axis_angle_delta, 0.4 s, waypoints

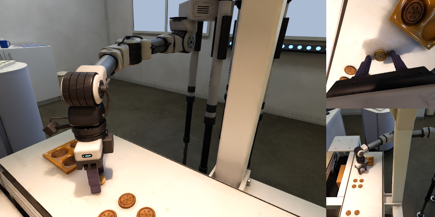R 601 591 13, 0 0 -100, 0 -100 0, 56. Camera 515 969 351, -17 -90 -40, -98 18 2

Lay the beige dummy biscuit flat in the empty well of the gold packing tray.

position: 0.0 0.0 0.3; rotation: 1.00 -0.06 0.01 0.1; gripper: 3.4
